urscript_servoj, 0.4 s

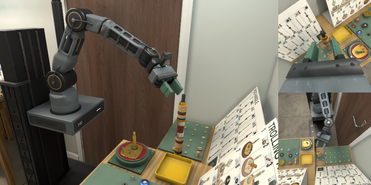R joints -5 20 101 -75 32 -84, 637 -47 300, 70 -45 -55, -55 -84 0, 42. Torso joints 430. Base. Camera 761 -742 567, -33 87 -37, 93 36 1
servoj([-0.0857, 0.3469, 1.7685, -1.3144, 0.5568, -1.4591])
rq_move(142)
set_torso([0.430])
set_base([0.000, 0.000, 0.0000])

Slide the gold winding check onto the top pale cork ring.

servoj([-0.1822, 0.1745, 1.9025, -1.2425, 0.6493, -1.4846])
rq_move(88)
set_base([0.000, 0.000, 0.0002])
